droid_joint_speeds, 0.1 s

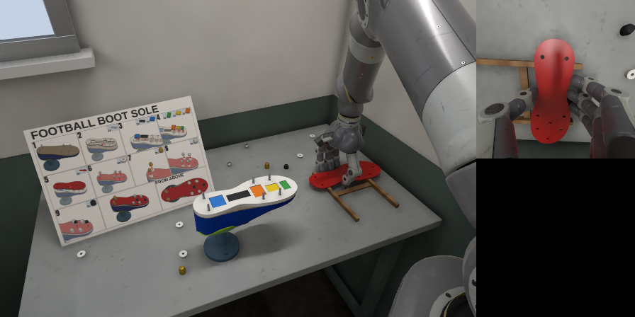R joints 45 60 -18 81 10 49 -52, 411 -534 29, 0 0 -100, 85 -53 1, 53, tips 0 -45 176, 30 35 178, 0 32 178, -30 39 178. Torso joints 805. Base. Camera 190 271 656, 48 -65 -59, -81 -59 -2

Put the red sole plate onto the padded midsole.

[-0.02, -0.08, -0.01, 0.05, -0.02, 0.03, 0.00, 0.75, 0.000, 0.000, 0.000, 0.000, 0.000, 0.000, 0.000, 0.000, 0.000, 0.000, 0.000, 0.000, 0.001, 0.000, 0.000, 0.00]
